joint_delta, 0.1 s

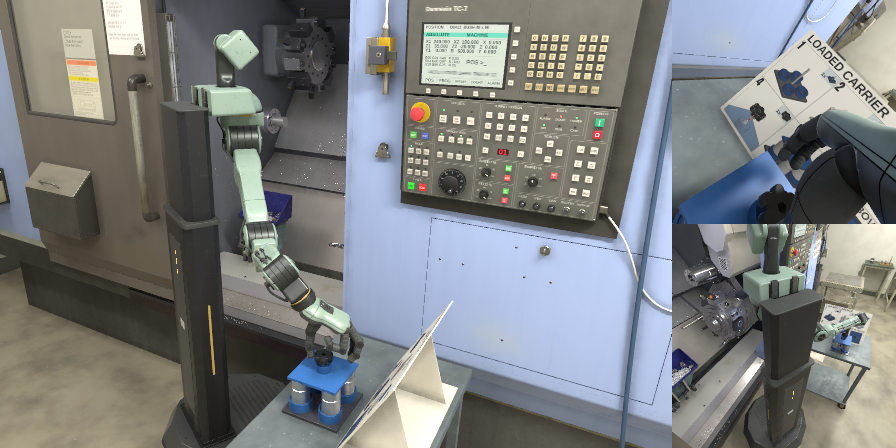R joints 105 49 55 35 -90 -67, 12 -704 938, 0 -1 -100, 82 -57 0, 83, tips 20 3 148, 31 105 150, 8 105 150, -13 48 80. Torso joints 644. Base. Camera -581 -1638 1688, 51 79 -34, 85 -53 2

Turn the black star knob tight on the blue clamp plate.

R512507487502494490498t501503500i500500500m500500500r500500500 B500500500
